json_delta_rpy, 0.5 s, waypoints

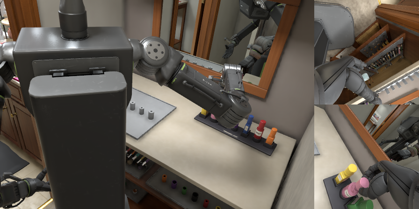R 303 -641 978, 0 0 -100, 88 -48 0, 20, tips 12 21 104, 21 53 106, 5 52 105, -8 36 47, -18 35 43. L 146 114 815, 64 -73 22, -5 25 97, 81, tips 13 10 103, 18 -89 104, 3 -90 105, -11 -90 102, -24 -88 86. Base. Camera -620 -2 1621, 78 -28 -56, -28 -96 8

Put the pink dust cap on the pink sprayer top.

{"right": {"position": {"x": -0.1, "y": -5.1, "z": -5.1}, "rotation": {"roll": 1.8, "pitch": -4.1, "yaw": -0.1}, "grip": 0.07, "thumb": {"thumb_x": 2.1, "thumb_y": 19.9, "thumb_z": -6.1}, "index": {"index_x": -2.2, "index_y": -12.1, "index_z": -4.1}, "middle": {"middle_x": 0.5, "middle_y": -8.2, "middle_z": -3.4}, "ring": {"ring_x": -0.1, "ring_y": 0.1, "ring_z": -0.3}, "little": {"little_x": 0.5, "little_y": -0.8, "little_z": 0.6}}, "left": {"position": {"x": 0.4, "y": 0.1, "z": -0.1}, "rotation": {"roll": 0.0, "pitch": -0.1, "yaw": 0.0}, "index": {"index_x": 0.1, "index_y": 0.0, "index_z": 0.0}}, "base": {"forward": -0.1, "left": -0.2, "turn_left": 0.0}}
